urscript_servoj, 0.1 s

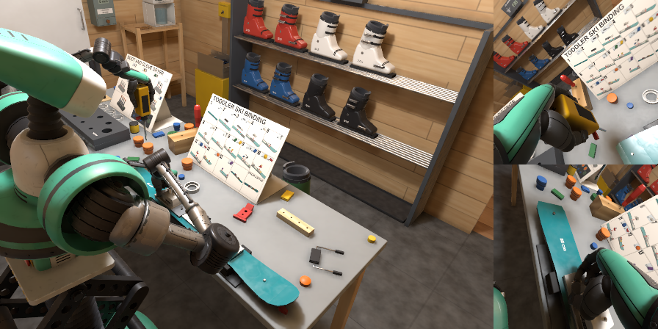R joints 52 22 -72 120 34 -79 39, 346 94 62, -7 -1 -100, 68 73 -6, 0, tips 17 39 106, 18 58 108, 6 44 68, -10 41 61, -21 40 55. L joints 116 86 -84 128 82 -82 42, 432 302 311, 0 1 -100, -100 1 0, 36, tips 16 -21 125, 22 -72 125, 5 -72 125, -12 -62 121, -28 -68 109. Torso joints 254. Base. Camera -128 -750 817, 61 57 -55, 71 -71 5
servoj([0.9149, 0.3888, -1.2653, 2.0920, 0.5924, -1.3760, 0.6753]) # right
rq_move(255) # right
set_thumb([0.017, 0.039, 0.106]) # right
set_index([0.018, 0.058, 0.108]) # right
set_middle([0.006, 0.044, 0.068]) # right
set_ring([-0.010, 0.041, 0.061]) # right
set_little([-0.021, 0.040, 0.055]) # right
servoj([2.0255, 1.5051, -1.4697, 2.2308, 1.4243, -1.4242, 0.7248]) # left
rq_move(160) # left
set_thumb([0.016, -0.021, 0.125]) # left
set_index([0.022, -0.072, 0.125]) # left
set_middle([0.005, -0.072, 0.125]) # left
set_ring([-0.012, -0.062, 0.121]) # left
set_little([-0.028, -0.068, 0.109]) # left
set_torso([0.254])
set_base([0.000, 0.000, 0.0000])

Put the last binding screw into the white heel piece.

servoj([0.9208, 0.3972, -1.2801, 2.0872, 0.5925, -1.3588, 0.6817]) # right
set_thumb([0.017, 0.040, 0.105]) # right
set_index([0.018, 0.057, 0.107]) # right
set_ring([-0.010, 0.041, 0.060]) # right
servoj([2.0236, 1.5046, -1.4712, 2.2307, 1.4229, -1.4228, 0.7254]) # left
rq_move(200) # left
set_thumb([0.019, -0.057, 0.111]) # left
set_index([0.021, -0.049, 0.117]) # left
set_middle([0.004, -0.059, 0.121]) # left
set_little([-0.028, -0.067, 0.109]) # left
set_torso([0.256])
set_base([0.000, 0.000, 0.0006])
